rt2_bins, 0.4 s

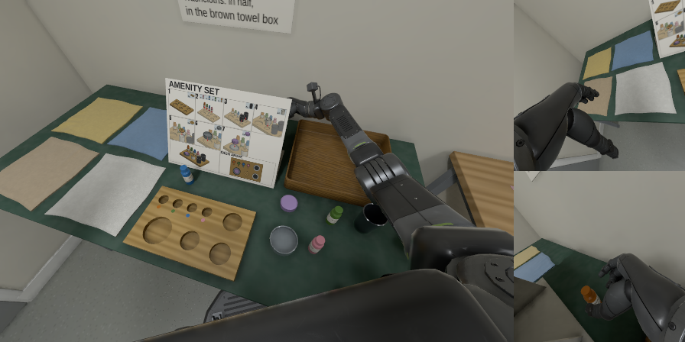R 686 -221 104, 8 81 -58, 100 -9 0, 37, tips 15 11 125, 15 83 125, 6 43 75, -10 40 66, -22 39 59. L 350 519 328, 0 0 -100, -100 0 0, 96, tips 15 12 123, 21 -106 124, 4 -106 125, -13 -107 122, -28 -104 102. Base. Head -12 52. Camera 73 -14 594, 59 -13 -80, -21 -98 0

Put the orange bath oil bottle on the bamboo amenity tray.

0 129 133 125 128 128 128 155 128 128 128 128 128 128 128 128 128 128 128 128 128 128 128 128 128 128 128 128 128 0 128 128 128 128 128 128 128 128 128 128 128 128 128 128 128 128 128 128 128 128
